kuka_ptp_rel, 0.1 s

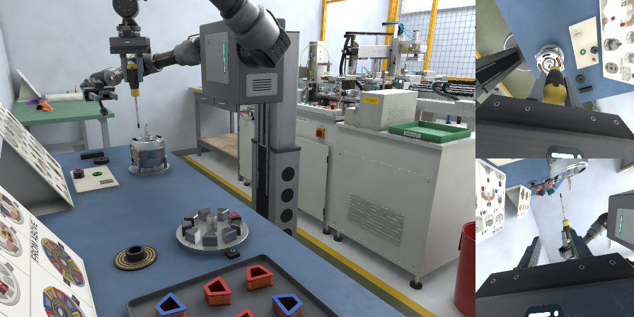R joints 72 53 -88 97 -13 55 64, 506 -152 240, -17 98 -6, -98 -17 0, 55. L joints 129 9 -104 110 -69 34 77, 433 53 317, 0 0 -100, 90 -44 0, 32. Torso joints 794. Base. Camera 596 1175 390, -40 -87 -30, -91 42 -1

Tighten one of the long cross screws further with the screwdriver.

R: PTP_REL {A1 0.11, A2 -0.02, A3 0.09, A4 0.00, A5 -0.05, A6 -0.01, A7 0.18}
L: PTP_REL {A1 -1.17, A2 0.68, A3 -0.33, A4 -0.47, A5 -0.48, A6 -0.60, A7 8.92}
L: GRIP(0.2)
SET_torso({t1 -1.5})
